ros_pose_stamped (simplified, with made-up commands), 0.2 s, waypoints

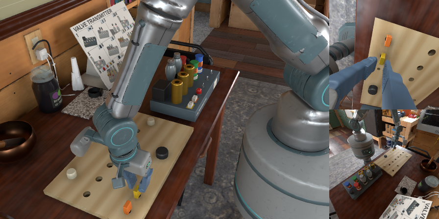R 344 331 68, 5 -20 -98, 98 22 0, 19. Camera -32 693 696, 48 -64 -59, -80 -60 0
pose: {position: {x: 0.3444, y: 0.3307, z: 0.0682}, orientation: {x: 0.622, y: 0.776, z: -0.066, w: 0.082}}
gripper: {position: 0.0192}

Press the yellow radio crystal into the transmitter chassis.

pose: {position: {x: 0.3446, y: 0.3314, z: 0.0675}, orientation: {x: 0.621, y: 0.777, z: -0.065, w: 0.081}}
